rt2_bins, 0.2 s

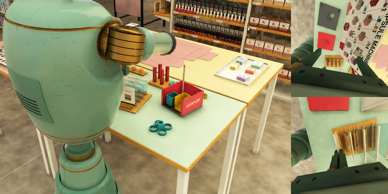R 360 96 122, 0 0 -100, 98 21 -1, 3. L 437 374 341, 0 0 -100, 100 0 0, 110. Base. Camera -552 -787 831, 67 53 -52, 62 -78 0

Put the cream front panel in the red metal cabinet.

0 125 120 132 128 128 128 254 128 128 128 128 128 128 0 128 128 128
